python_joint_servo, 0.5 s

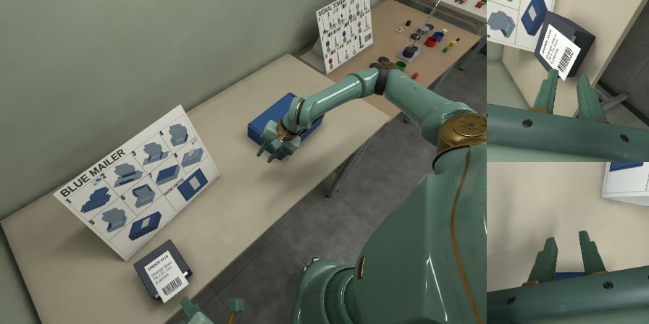R joints 70 60 -73 116 87 -80 -13, 497 -237 148, 37 20 -91, 93 0 38, 30. L joints 69 68 -84 120 46 -42 -23, 521 242 147, 68 -34 -65, -64 15 -75, 26. Torso joints 337. Base. Camera 385 258 868, 20 -52 -83, -93 -36 1
right.servo_j([1.226, 1.042, -1.271, 2.027, 1.521, -1.403, -0.219])
right.gripper.move(0.030)
left.servo_j([1.204, 1.191, -1.473, 2.095, 0.810, -0.741, -0.394])
left.gripper.move(0.026)
torso.move(0.337)
base.move(0.000, 0.000, 0.000)

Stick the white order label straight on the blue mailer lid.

left.servo_j([0.871, 1.216, -1.250, 1.992, 0.104, -0.320, -0.287])
